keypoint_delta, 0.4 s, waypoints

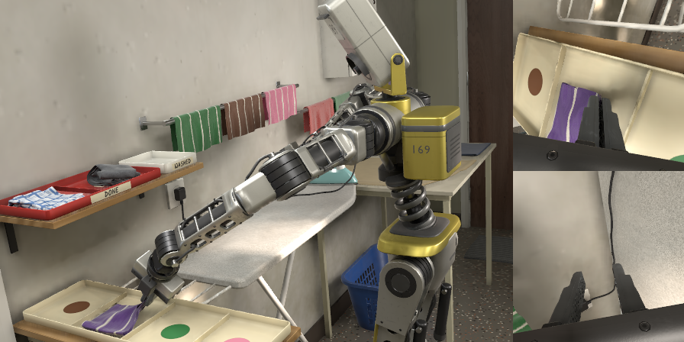R 13 477 1899, -77 50 40, 45 87 -23, 35. L -317 586 1256, -44 75 48, 70 63 -34, 2. Base. Camera 1513, -2 24 97, 99 10 0

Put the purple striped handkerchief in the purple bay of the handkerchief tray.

R500500500500500500500500500 L516515503496496504503501502 B500500500
